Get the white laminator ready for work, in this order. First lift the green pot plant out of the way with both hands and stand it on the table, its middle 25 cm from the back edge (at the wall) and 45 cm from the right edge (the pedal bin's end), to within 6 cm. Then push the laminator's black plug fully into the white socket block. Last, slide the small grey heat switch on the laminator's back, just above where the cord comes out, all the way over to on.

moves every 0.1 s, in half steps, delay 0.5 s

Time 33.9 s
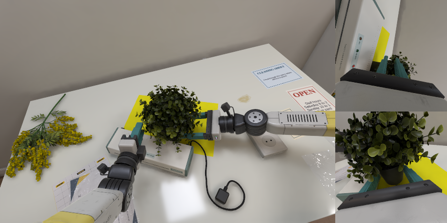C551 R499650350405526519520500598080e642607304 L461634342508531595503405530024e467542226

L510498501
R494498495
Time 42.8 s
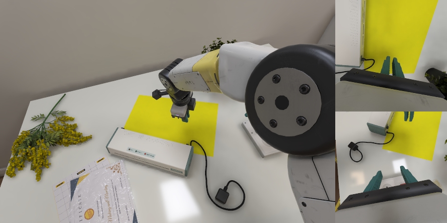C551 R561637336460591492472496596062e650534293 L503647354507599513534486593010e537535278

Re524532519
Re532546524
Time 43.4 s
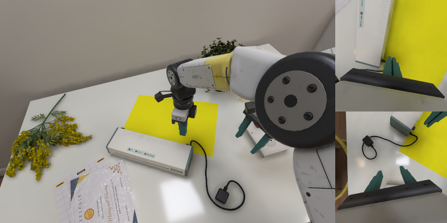C551 R552638321478597490452498588059e635527293 L500649341496599487533513594002e540540281

R457516429509474487500 L496500483492500503500
R443520411511468485500 L496500483493500505500
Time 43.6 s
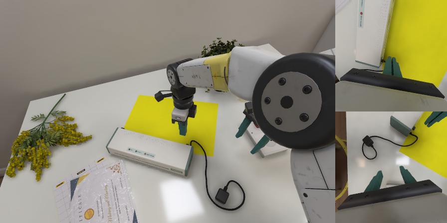C551 R553639321478597489452499588059e639532295 L500649341496599487533513594002e540540281

R446522411512468487496 L499500489496500502500
R449520413511468488500
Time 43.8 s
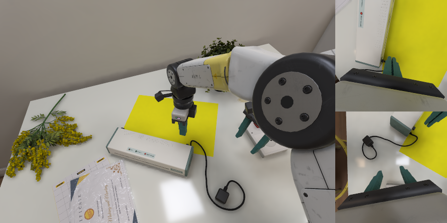C551 R553638321478597489452499588059e643537297 L500649341496599487533513594002e540540281

R449520416509470490500e409504499
R454518429509474490500e418510498
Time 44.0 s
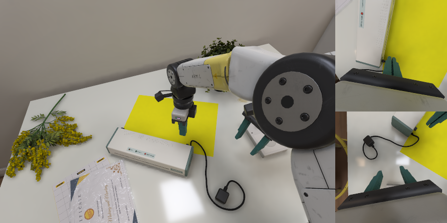C551 R551639318480597490449498586059e643541299 L500649341496599486532515593002e540540281

R463514445508478491500
R477510463504486496500
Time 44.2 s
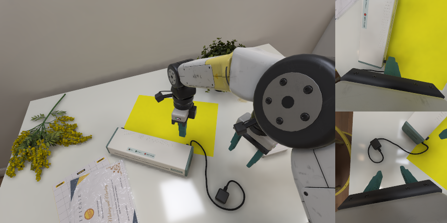C551 R544642308487599492439498579062e633539300 L499650339494598483532518593000e541541281

R489506476503492497500
R495502487
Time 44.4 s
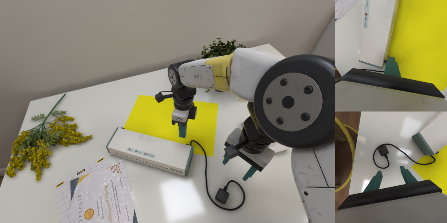C551 R539644299492600495429498571058e623538299 L500650338494598482532519593000e541541282

R495500493500498500500
R498500496
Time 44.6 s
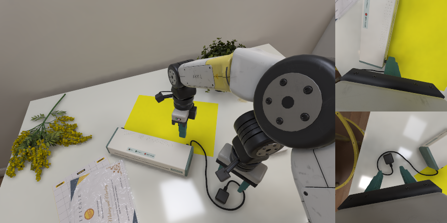C551 R533646291497600498422499563058e614539299 L500650338494598482532519593000e541541282

hold
hold
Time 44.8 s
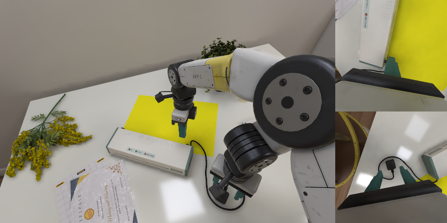C551 R530648286499600500419499558058e608539298 L499650338494598482532519593000e541541282

hold
hold
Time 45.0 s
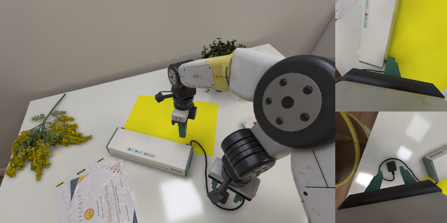C551 R530648285500600500418500557058e606539298 L500650338494598482532519593000e541541282

R499512499
R499528499501500499500
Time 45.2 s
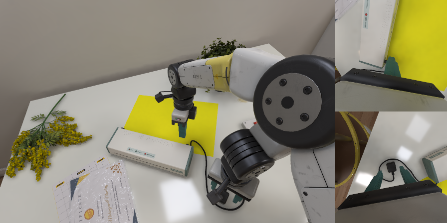C551 R529648285500600500417500556058e606539298 L499650338494598482532519593000e541541282

R499542499
R497546500
R500538500
R501522499e496522507
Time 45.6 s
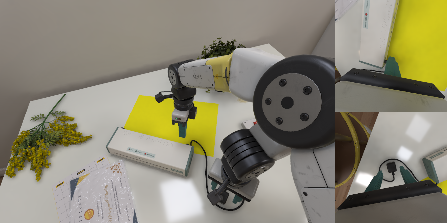C551 R529649285500600500417500556058e606539298 L500650338494598482532519593000e541541282

R501510499
hold
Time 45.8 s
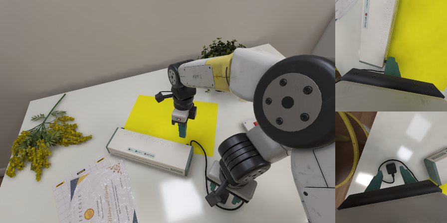C551 R529653285500600500417500556058e604541298 L500650338494598482532519593000e541541282

hold
R501498499500500500460
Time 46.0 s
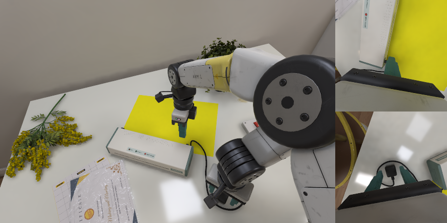C551 R528658285501600500417500556058e602544299 L500650338494598482532519593000e541541282

R501498499500500500460
R501498499501500501460
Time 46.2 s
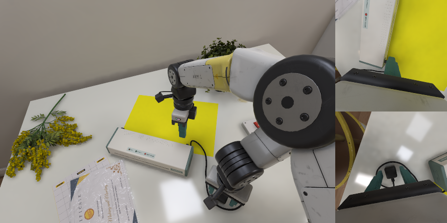C551 R529660285500600500417500556058e602546300 L500650338494598482532519593000e541541282

R501498499501500501460
R501500499500500500465
hold
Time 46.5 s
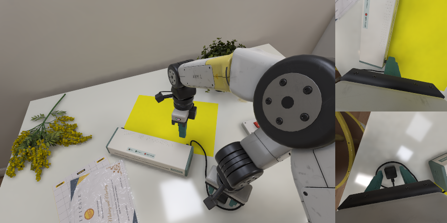C551 R528660285500600500417500556058e602546300 L500650338494598482532519593000e541541282

hold
hold
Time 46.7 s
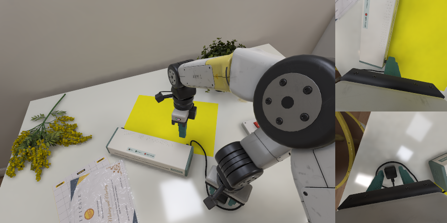C551 R528660285500600500417500556041e602546300 L500650338494598482532519593000e541541282

hold
hold
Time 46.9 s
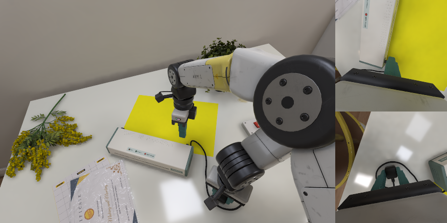C551 R529660285500600501417499556035e602546300 L500650338494598482532519593000e541541282

R500492497
R501482499
R507468501500506500500
R513458509500514500500
R524458521500526500500
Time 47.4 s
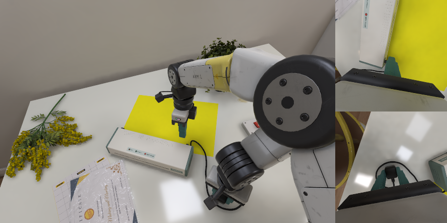C551 R529660285500600501417500556035e602546300 L500650338494598482532519593000e541541282

R534462531500540500500e542476498
R544468540500554500500
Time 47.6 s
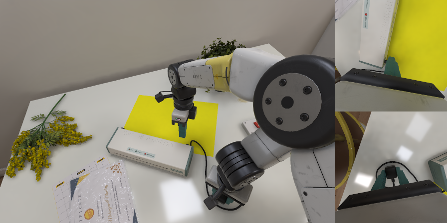C551 R528659285500600501417500556035e602546300 L500650338494598482532519593000e541541282

R553476548500562500500
R556480551500566500500
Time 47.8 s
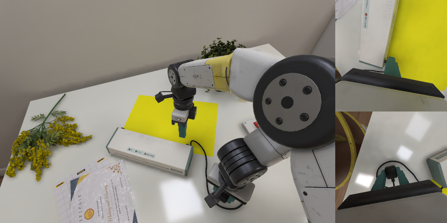C551 R529655285500600501419500559035e603543299 L500650338494598482532519593000e541541282

R555480550500568500500e548480492
R553482548500568500500
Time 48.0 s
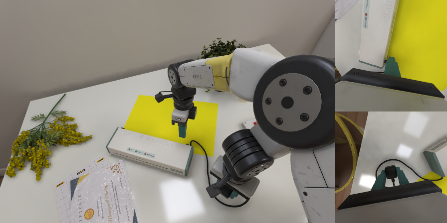C551 R532651288500600501427499568035e606540298 L500650338494598482532519593000e541541282

R556486548500566500500
R555486550500566500500
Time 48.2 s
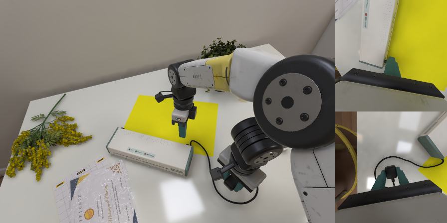C551 R538648294500600501444499583035e612536297 L500650338494598482532519593000e541541282

R553488551500566500500
R555492550500566500500e532494494
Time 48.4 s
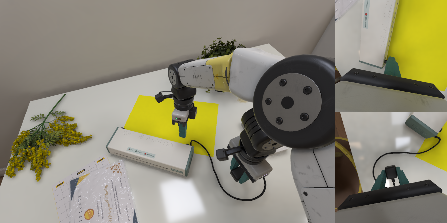C551 R544646299500600501467499595035e617533296 L500650338494598482532519593000e541541282

R556496548500566500500
R555498547500568500500
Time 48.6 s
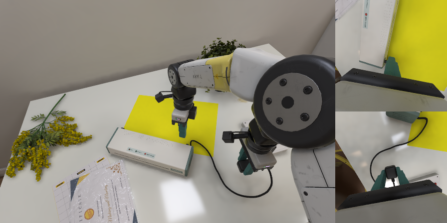C551 R550644305500600500493500600035e623530295 L500650338494598482532519593000e541541282

R552498547500568500500
R553496551500566500500
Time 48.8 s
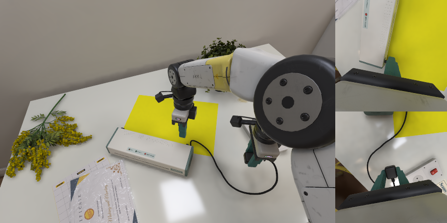C551 R556643311500600500519500598035e627527293 L500650338494598482532519593000e541541282

R555496550500564500500e523502499
R552496544501558501500e521504500
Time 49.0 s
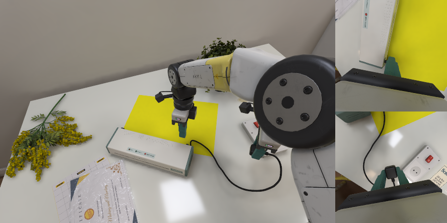C551 R562642316500600500543500590035e631526292 L500650338494598482532519593000e541541282

R542494538503550500500e513502501
R528496526501534499500e504504501
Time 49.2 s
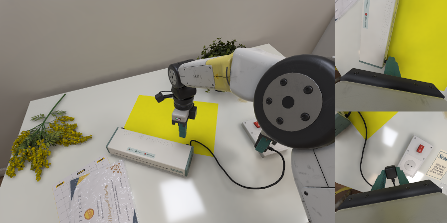C551 R568642322500600500566500575035e633524291 L500650338494598482532519593000e541541282

R515498513500520500500
R509498505500510500500
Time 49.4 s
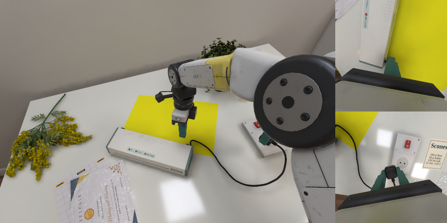C551 R574642328500600500583500556035e635523290 L500650338494598482532519593000e541541282

R504498501500504500500
R500498500500502500500
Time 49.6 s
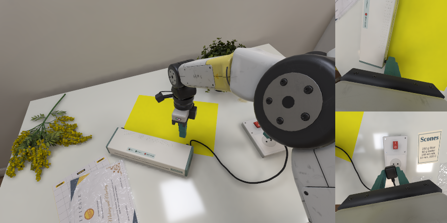C551 R580642333499600500593500537035e638523290 L500650338494598482532519593000e541541282

hold
hold
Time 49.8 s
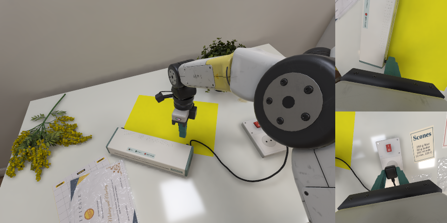C551 R582642335500600500596500527035e639523289 L500650338494598482532519593000e541541282

hold
hold
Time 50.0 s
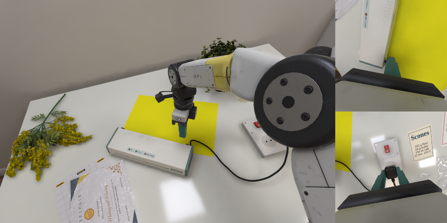C551 R583642336500600500597500524035e639523289 L500650338494598482532519593000e541541282

hold
hold
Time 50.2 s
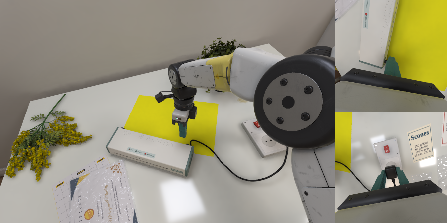C551 R583642336500600500597500523035e639523289 L500650338494598482532519593000e541541282

hold
R497498497
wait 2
R501498499
R501500499
R501508496
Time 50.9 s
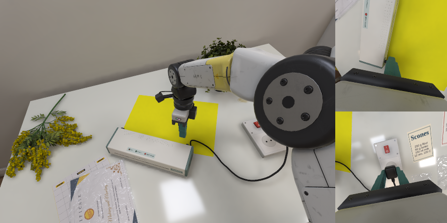C551 R583642336500600500597500523035e639523289 L500650338494598482532519593000e541541282

R501518493
R501530490500502500500
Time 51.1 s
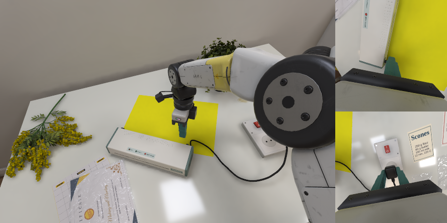C551 R582642336500600500597500523035e639523289 L500650338494598482532519593000e541541282

R501540490
R501538493
R503530494
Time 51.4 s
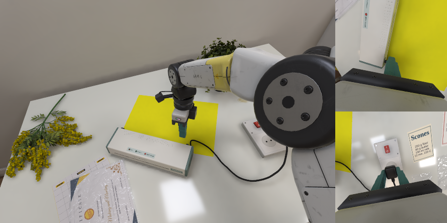C551 R583642336500600500597500523035e639523289 L500650338494598482532519593000e541541282

R503524497
R500522497
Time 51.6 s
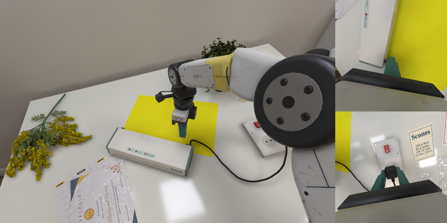C551 R583644335500600500597500523035e639524290 L500650338494598482532519593000e541541282

R499520499
R500522497
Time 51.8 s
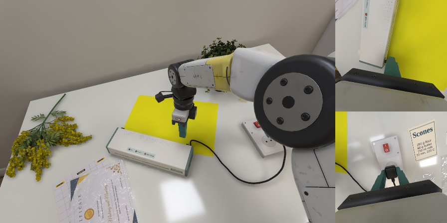C551 R583648335500600500597500522035e638526291 L500650338494598482532519593000e541541282

R501526499
R501528499
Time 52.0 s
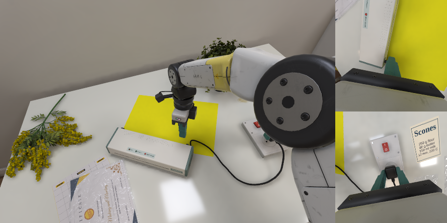C551 R583652334500600500597500522035e637528293 L500650338494598482532519593000e541541282

R501528499501502501500e501526514
R500526500
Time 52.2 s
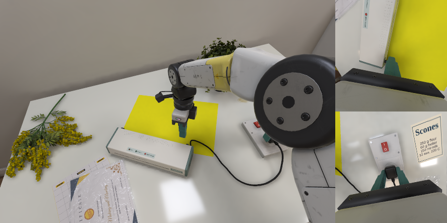C551 R583655334500600500597500522035e637529294 L500650338494598482532519593000e541541282

hold
R500524500
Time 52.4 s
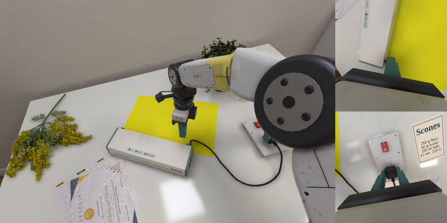C551 R583657334500600500597500523035e636530294 L500650338494598482532519593000e541541282

hold
hold
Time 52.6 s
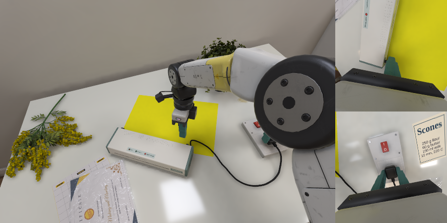C551 R583658334500600500597500523035e636531295 L500649338494598482532519593000e541541282

R500516500
R501510499
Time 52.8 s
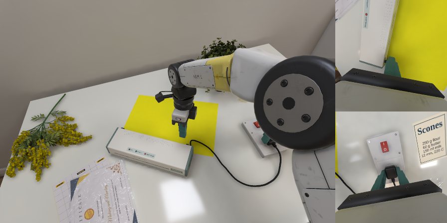C551 R583658334500600501597500523035e636532295 L500649338494598482532519593000e541542282

R501502499
R501496499
R500494500
hold
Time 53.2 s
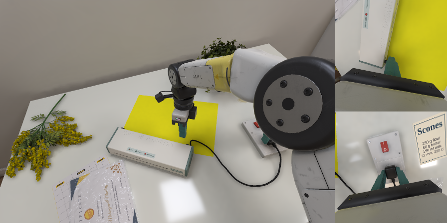C551 R583658334500600501597500523035e636532295 L500650338494598482532519593000e541542282

hold
R500498500
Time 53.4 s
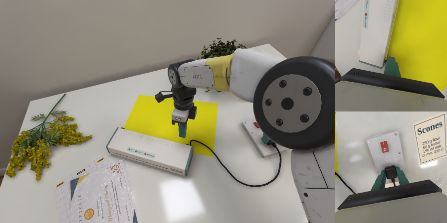C551 R583658334500600501597500523035e636531295 L500650339494598482532519593000e541542282

R499502499500502500527
R499504499 L499502499
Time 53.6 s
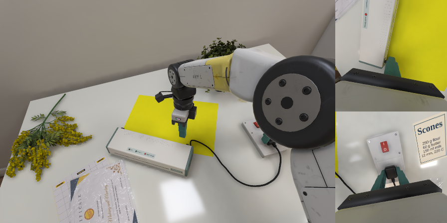C551 R583658334500600501597500523035e636531295 L500650339494598482532519593000e541542282

L499508499
L498518496
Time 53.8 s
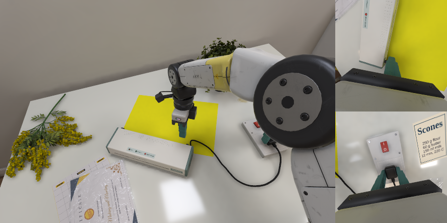C551 R583658334500600501597500523035e636531295 L500650338494598482532519593000e541541282

R501504499 L497528492
L498532487
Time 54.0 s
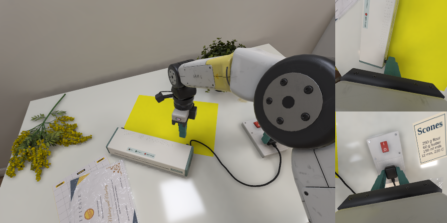C551 R583658334500600501597500523035e636531295 L500650338494598482532519593000e541541282

L498530487
R500492497 L501518487
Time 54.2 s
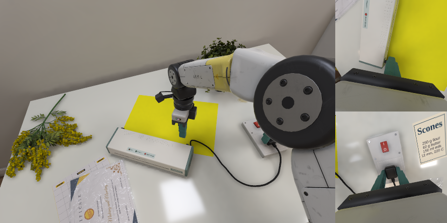C551 R583658334500600501597500523035e636531295 L500650339494598482532519593000e541542282

R500484497 L505508486
R501468496 L509500490
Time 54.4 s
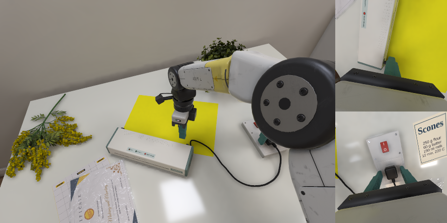C551 R583659334500600500598500522062e636531295 L499653338494598482532519593000e541543282

R504452496499500501512 L510500492
R514434491 L508498494
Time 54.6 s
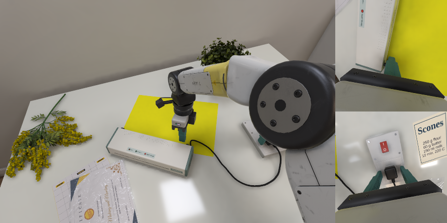C551 R583659334500600500598500522062e636532295 L499657337494598482532519593000e540544283

R522422485500500500524 L511498494
R525420482e529458462 L512498492
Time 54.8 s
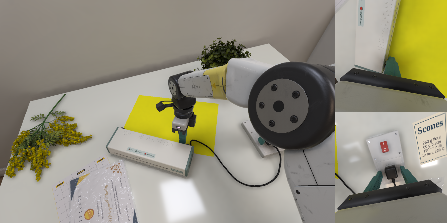C551 R583658334500600500598500522062e636531295 L499658336494598482532519593000e540544283

R526428480499500499528 L512498492
R522448485 L508498494
